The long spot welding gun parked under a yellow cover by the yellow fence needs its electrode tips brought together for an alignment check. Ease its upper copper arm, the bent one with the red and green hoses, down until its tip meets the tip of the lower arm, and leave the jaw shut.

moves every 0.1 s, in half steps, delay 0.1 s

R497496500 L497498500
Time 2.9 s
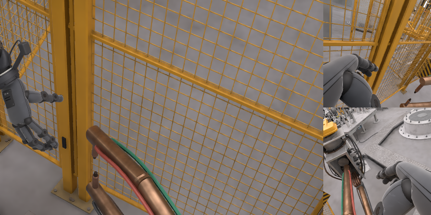C550 R474753444575565515495528404096t517487622i529606624m506607625r482607621e414688398 L394794555553561441426500433096t517513622i529394624m506393625r482393621e279794584

R497502500 L497504500e499508490
R498516501e501504510 L498516501e496524471
R498532501e502510514 L498532501e497540460
R498542501e503524513 L498544501e495546460
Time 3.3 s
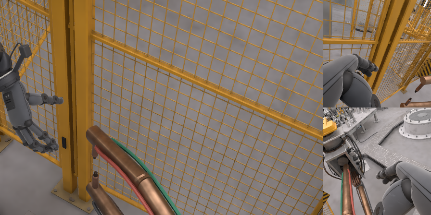C550 R474756444575565515495528404096t517487622i529606624m506607625r482607621e414688399 L394797555553561441426500433096t517513622i529394624m506393625r482393621e279797581

R496548501e505532509 L497550500e493548440
R497542500e502534506 L498544501e498548428
R497536500e503536503 L500542500e504546444
R496538501e503538503 L500544500498500501500e503542473
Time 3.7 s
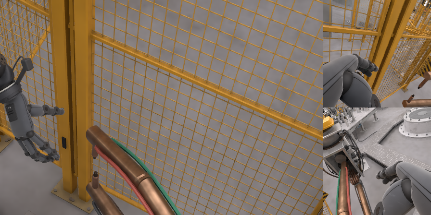C550 R474766444575565515495528404096t517487622i529606624m506607625r482607621e414694401 L395808555553561441426500433096t517513622i529394623m506393625r482393621e278807569

R496538501e503536503 L498544501e503540492
R498532501e501536502 L498540501498500501500e504540499
R496524501e497536497 L498530501e508542501
L498514501e507526502
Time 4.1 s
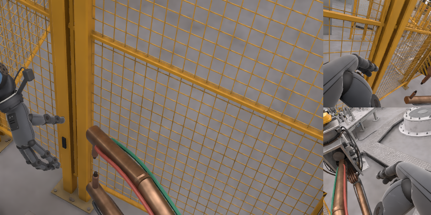C550 R474775444575565515495528404096t517487622i529606624m506607625r482607621e415703401 L395817555552561440426498433096t517513622i529394623m506393625r482393621e278816566

hold
R497494500 L497496500500500500500
hold
hold
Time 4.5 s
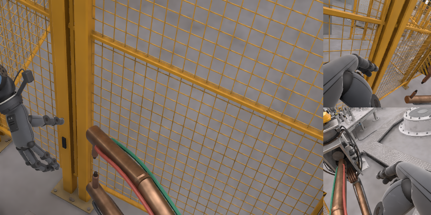C550 R474775444575565515495528404096t517487622i529606624m506607625r482607621e414705400 L395818555552561440426498433096t517513622i529394623m506393625r482393621e279819566

R500504503507504499500 L498500501
R500510503517508498500
R503520503531514500500
R505526506543520500500
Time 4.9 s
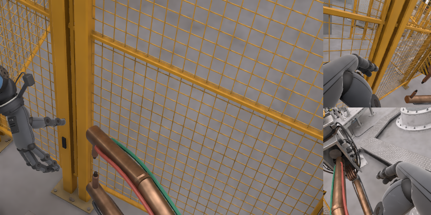C550 R474777445576563517491537407096t517487622i529606623m506607625r482607621e414707399 L395819555552561440426498433096t517513622i529394623m506393625r482393621e279819566

R508532509552524500500
R508536512558528500500
R507538515562532502500
R509536516565534502500
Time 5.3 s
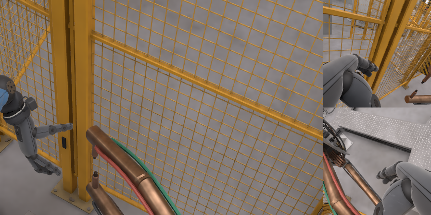C550 R477785447580554526474570433096t517487622i529606623m506607625r482607621e412720390 L395819555552561440426498433096t517513622i529394623m506393625r482393621e279819566

R508534519564536503500
R508532522563536506500
R508532522565536508500
R507530523563536509500
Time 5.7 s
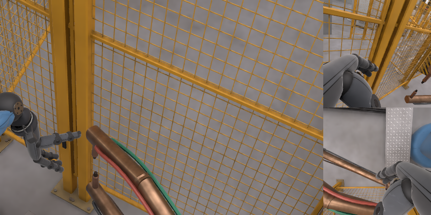C550 R480793451586544527459590483096t517487622i529606623m506607625r482607621e409737384 L395819555552561440426498433096t517513622i529394623m506393625r482393621e279819566

R507528523562538510500
R508526525563538512500
R508526525564536513500
R508524525563536515500e477572501
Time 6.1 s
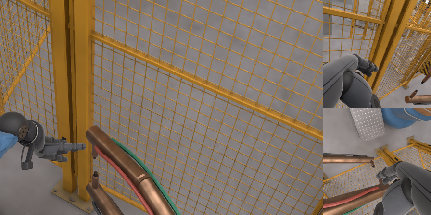C550 R482799456589540521455581539096t517487622i529606623m506607625r482607621e404753381 L395819555552561440426498433096t517513622i529394623m506393625r482393621e279819566

R507522526561536516500
R508520528563536517500
R508520528564536519500
R507520526562534520500
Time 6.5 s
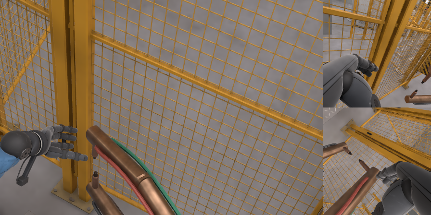C550 R485805462589543515464545582096t517487622i529606623m506607625r482607621e399770383 L395819555552561440426498433096t517513622i529394623m506393625r482393621e279819566

R507518526561532522500
R507518526562532523500e467580539
R505518527564532522500e467578544
R505518527562532523500e465578551
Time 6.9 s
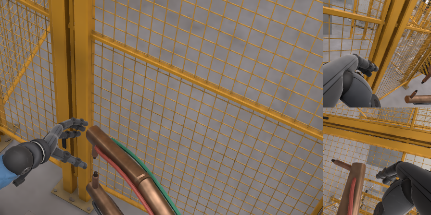C550 R486810467585551515484496599096t517487622i529606623m506607625r482607621e392789390 L395818555552561440426498433096t517513622i529394623m506393625r482393621e279819566

R507518526563530525500e464576560
R505516527563530525500e464570565
R502518527563528525500
R501518526561526524500
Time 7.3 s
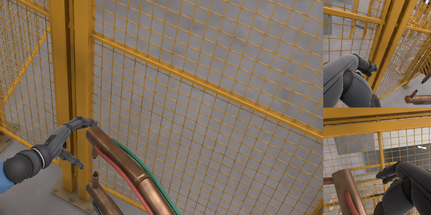C550 R488815474579558523512450586096t517487622i529606623m506607625r482607621e384805402 L395819555552561440426498433096t517513622i529394623m506393625r482393621e279819566

R501516523554524522500
R501514520547520518500
R500510516535514513500
R498506510521510509500
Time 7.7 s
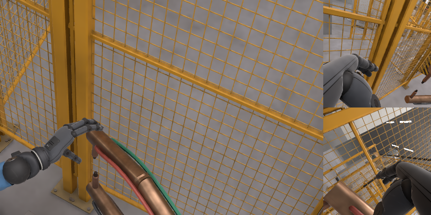C550 R488819479574559533534425557096t517487622i529606623m506607625r482607621e377816418 L395819555552561440426498433096t517513622i529394623m506393625r482393621e279819566

R497500505511504504500
hold
hold
hold
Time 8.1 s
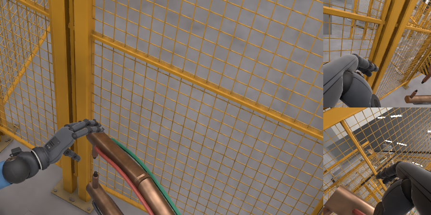C550 R488820480573558535538422550096t517487622i529606623m506607625r482607621e375818422 L395819555552561440426498433096t517513622i529394623m506393625r482393621e279819566

hold
R497496500
R496494498
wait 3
R513508510
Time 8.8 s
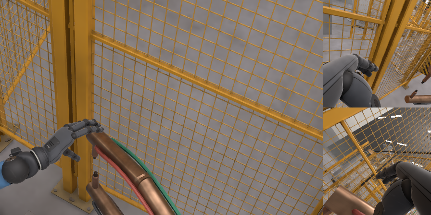C550 R488819480573558535538422550096t517487622i529606623m506607625r482607621e375818421 L395819555552561440426498433096t517513622i529394623m506393625r482393621e279819566

R528522518e533498508
R543532526497502500500e547496512
R552540529e550498531
R553540528
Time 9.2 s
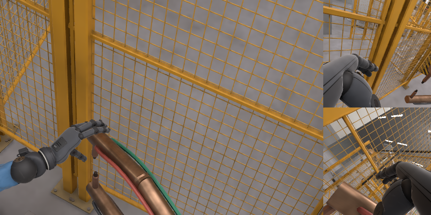C550 R494824483573559535538423551096t517487622i529606623m506607625r482607621e381818423 L395819555552561440426498433096t517513622i529394623m506393625r482393621e279819566

R548540525t500502501i500498501m500497500r500497500
R537538518t500508502i499492501m500492500r501492500
R525536513t500511501i499489501m500488500r501488500
R514536507t500508501i499494500m500489500r501490500
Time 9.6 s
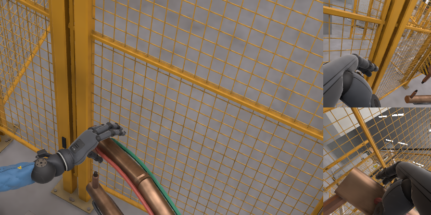C550 R505834488573559534538423551096t517490623i529603624m506604625r482603621e389819437 L395819555552561440426498433096t517513622i529394623m506393625r482393621e279819566

R505538503t500505500i500496500m500495500r500495500
R500540503t500503500i500497500m500499500r500498500
R497540503499500498500t500513501i499491501m500497500r500495500
R496556501494500500500t500522501i499485502m500494500
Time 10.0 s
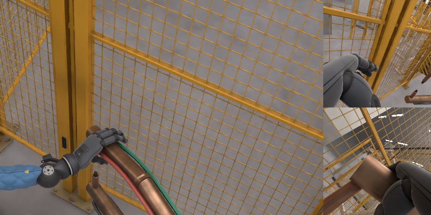C550 R507841490574558535537422550080t517499624i528597624m506594625r483594621e391820445 L395818555552561440426498433096t517513622i529394623m506393625r482393621e279819566

R493572501492502499500t500499500i499494501m500499500r500499500
R493576501489502496500r500502500
R494572500489500496500i500496501r500503500
R494566500490500498500i499493502
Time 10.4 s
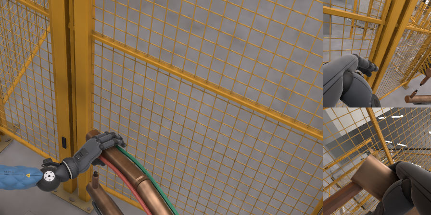C550 R507847490575557534536422551072t517506625i528597623m506592625r483592621e392820450 L395819555552561440426498433096t517513622i529394623m506393625r482393621e279819566

R494560500490502498500i499491502
R494554500i499490502
R494548500492500499500i499489502
Ri499489502
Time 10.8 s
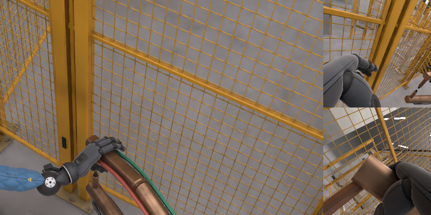C550 R507854491576556532534423553078t517501624i528597624m506593625r483594621e394819453 L395819555552561440426498433096t517513622i529394623m506393625r482393621e279819566

Ri499489502
R495528497r500499500
Ri499490502
hold
R495532494
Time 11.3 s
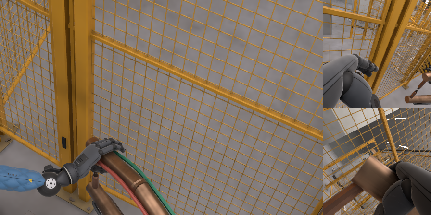C550 R507855491576556532534423554076t517501624i528593625m506593625r483593621e395819454 L395818555552561440426498433096t517513622i529394623m506393625r482393621e279819566

R495538494
R495540494
R495540494
R495540494i499491501 L502498499
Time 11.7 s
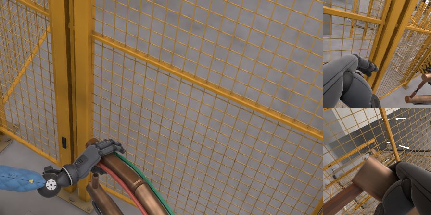C550 R507857491576556532534423554076t517501624i528593625m506593625r483593621e395818454 L395818555552561440426498433096t517513622i529394623m506393625r482393621e279819566

R495542494
R495546494
R503502497500500500500
hold
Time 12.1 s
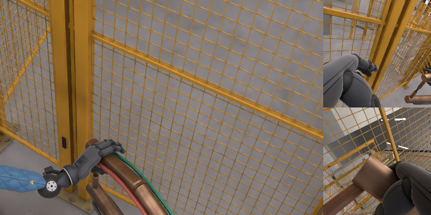C550 R507857491576556533534423554075t517501624i528593625m506593625r483594621e397818455 L394818555552561440426498433096t517513622i529394623m506393625r482393621e279819566

R503504497
hold
Ri500498501
Ri500499500
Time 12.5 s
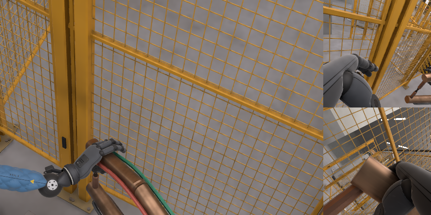C550 R508857492576556533534422553073t517501624i527588626m506593625r483593621e396818455 L395818556552561440426498433096t517513622i529394623m506393625r482393621e279819566

Rt500498500i500501500m500502500r500501500
R496502495t500493500i501508500m500507500r499507500
R492494497t500488498i501511500m500513500r499512500
R481482493t500489498i501512499m500512500r499509500
R468470488i501509497r499506500
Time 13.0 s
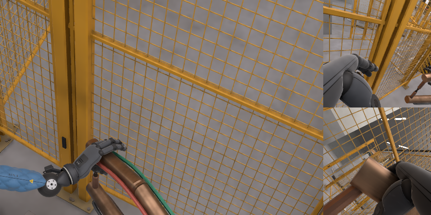C550 R507856492576556532534423554092t517492623i528599625m506602625r482602621e395819455 L395819555552561440426498433096t517513622i529394623m506393625r482393621e279819566

R455456481i501507497r500504500e443518452
R442448476i500503499r500503500e435512421
R431446472e432504408
R423444471
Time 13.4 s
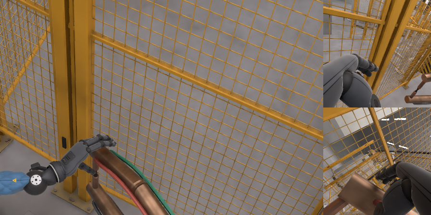C550 R496847487576556532534423554096t517487622i529604624m506607625r482607621e383822443 L395818555552561440426498433096t517513622i529394623m506393625r482393621e279819566

R427446473
R438450477
R453462482
R470476489
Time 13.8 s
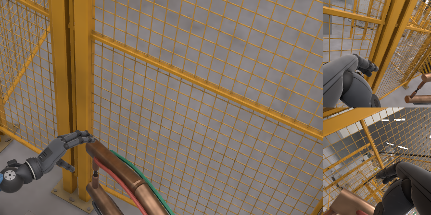C550 R482836482576556532534423554096t517487622i529606623m506607625r482607621e369820425 L395818555552561440426498433096t517513622i529394623m506393625r482393621e279819566

R485486495
hold
R497498500
hold
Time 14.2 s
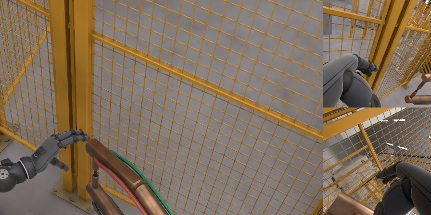C550 R479834481576556532534423554096t517487622i529606623m506607625r482607621e366818420 L395818555552561440426498433096t517513622i529394623m506393625r482393621e279819566

hold
hold
hold
hold
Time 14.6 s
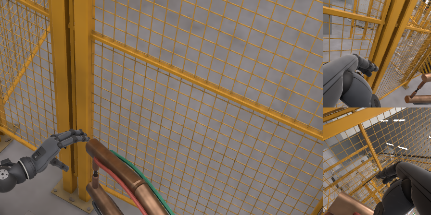C550 R479834481576556532534423554096t517487622i529606623m506607625r482607621e366819421 L395818555552561440426498433096t517513622i529394623m506393625r482393621e279819566

hold
hold
hold
hold
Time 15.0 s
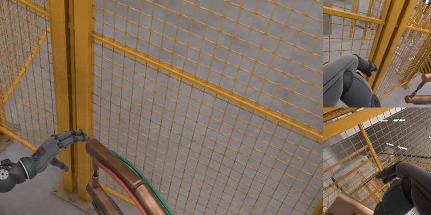C550 R479834481576556532534423554096t517487622i529606623m506607625r482607621e366819421 L395818555552561440426498433096t517513622i529394623m506393625r482393621e279819566

done
